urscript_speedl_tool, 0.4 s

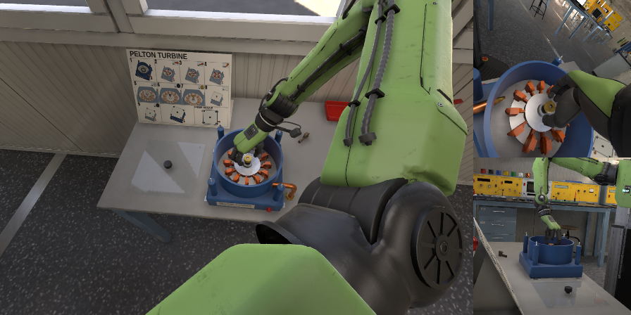R 39 569 365, 4 100 7, -90 6 -42, 40, tips 15 20 124, 23 74 125, 6 74 125, -10 40 66. Base. Head -37 57. Camera 706, 0 84 54, 100 0 0

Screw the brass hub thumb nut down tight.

speedl(in_tool([0.000, 0.000, 0.001, 0.05, -0.03, -0.55]), a=5)
rq_move(149)
set_thumb([0.000, 0.000, 0.000])
set_index([0.000, 0.000, 0.000])
set_middle([0.000, 0.000, 0.000])
set_ring([0.000, 0.000, 0.000])
set_base([0.000, 0.000, 0.000])
set_head([0.00, 0.00])
